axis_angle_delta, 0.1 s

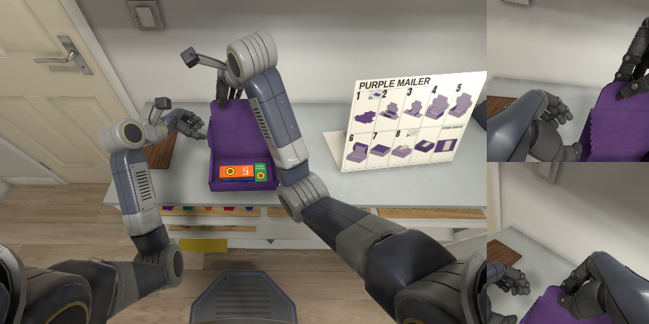R 569 64 1043, 5 25 -97, 99 9 7, 0, tips 16 37 125, 22 51 126, 4 50 125, -13 49 122, -27 49 109. L 543 131 957, 18 -68 -71, -96 -26 0, 38, tips 15 -21 124, 21 -73 125, 4 -74 125, -12 -73 122, -28 -75 109. Base. Head 0 55. Camera 106 1 1415, 57 0 -82, 0 -100 0

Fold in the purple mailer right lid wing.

right position: 0.0 0.0 0.2; rotation: -0.77 -0.32 -0.55 0.2; gripper: 0.2; thumb: 0.0 -0.2 0.0; index: 0.1 0.2 0.1; middle: 0.0 0.3 0.0; ring: 0.0 0.3 0.0; little: 0.0 0.3 0.0
left position: 0.0 0.1 0.5; gripper: 2.9; thumb: 0.0 -0.3 0.0; index: 0.0 0.4 0.0; middle: 0.0 0.4 0.0; ring: 0.0 0.4 0.0; little: 0.0 0.4 0.0
base: 0.0 0.0 0.0
